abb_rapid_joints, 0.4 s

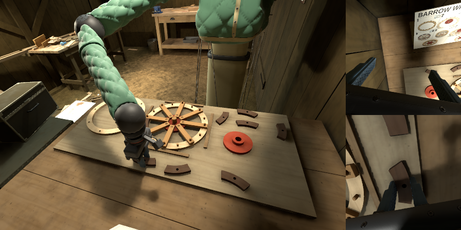R joints 73 33 -97 86 -105 73 -42, 831 -137 26, 0 0 -100, 99 14 0, 28. L joints 121 -23 128 82 66 63 118, 947 374 431, 20 2 -98, -24 -97 -7, 110. Torso joints 871. Camera 1092 141 531, -68 -36 -64, -40 91 -9
T_ROB_R: MoveAbsJ [72.9,33.3,-96.8,86.2,-104.5,72.7,-41.9], vmax, fine, tool0;
T_ROB_R: g_MoveTo 27.9;
T_ROB_L: MoveAbsJ [120.6,-22.8,128.2,81.9,65.7,62.6,118.4], vmax, fine, tool0;
T_ROB_L: g_MoveTo 110.0;
Set_torso [870.8];

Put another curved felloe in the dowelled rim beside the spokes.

T_ROB_R: MoveAbsJ [73.4,33.6,-96.5,86.8,-104.0,73.4,-41.9], vmax, fine, tool0;
T_ROB_R: g_MoveTo 0.0;
